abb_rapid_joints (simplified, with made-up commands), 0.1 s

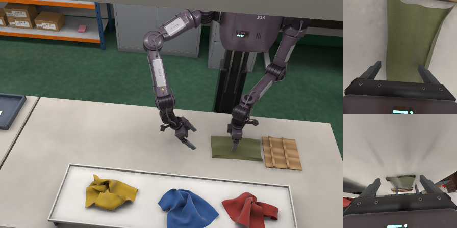R joints 63 54 -105 75 -34 33 25, 462 -225 862, -1 67 -74, -100 -1 0, 110. L joints 8 -6 -35 78 8 -88 -62, 431 -16 832, 0 0 -100, 100 2 0, 103. Torso joints 865. Base. Camera 1524 -283 2130, -69 -4 -72, -9 100 3
T_ROB_R: MoveAbsJ [63.2,54.0,-105.4,75.3,-33.8,32.7,24.5], v10, fine, tool0;
T_ROB_R: g_MoveTo 109.6;
T_ROB_L: MoveAbsJ [7.9,-5.9,-34.5,78.4,8.2,-87.9,-62.2], v10, fine, tool0;
T_ROB_L: g_MoveTo 103.3;
Set_torso [865.1];
Set_base [0.0,0.0,0.0];

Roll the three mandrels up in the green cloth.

T_ROB_R: g_MoveTo 110.0;
T_ROB_L: MoveAbsJ [8.1,-6.1,-34.6,76.1,8.0,-85.4,-61.9], v100, fine, tool0;
T_ROB_L: g_MoveTo 98.4;
Set_base [0.1,0.0,0.0];
